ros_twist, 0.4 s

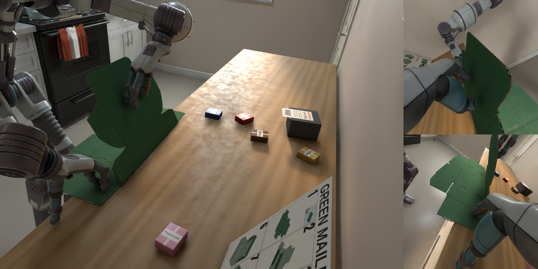R 627 -386 873, 1 -1 -100, 8 100 -1, 119, tips 21 -14 152, 30 129 154, 6 131 154. L 599 -33 1022, -9 0 -100, -4 100 0, 65, tips 21 -45 153, 32 -131 153, 6 -130 154. Base. Camera 1086 -780 1416, -29 80 -52, 92 38 7

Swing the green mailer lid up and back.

right_twist: {linear: {x: 0.000, y: 0.000, z: 0.000}, angular: {x: 0.00, y: 0.00, z: 0.00}}
right_gripper: {position: 0.109}
right_thumb: {thumb_x: 0.000, thumb_y: 0.000, thumb_z: 0.000}
right_index: {index_x: 0.000, index_y: 0.000, index_z: 0.000}
right_middle: {middle_x: -0.003, middle_y: -0.004, middle_z: -0.002}
left_twist: {linear: {x: -0.062, y: -0.017, z: -0.093}, angular: {x: 0.08, y: -0.20, z: -0.01}}
left_gripper: {position: 0.065}
left_thumb: {thumb_x: 0.000, thumb_y: 0.000, thumb_z: 0.000}
left_index: {index_x: 0.000, index_y: 0.000, index_z: 0.000}
left_middle: {middle_x: 0.000, middle_y: 0.000, middle_z: 0.000}
cmd_vel: {linear: {x: 0.000, y: 0.000}, angular: {z: 0.000}}
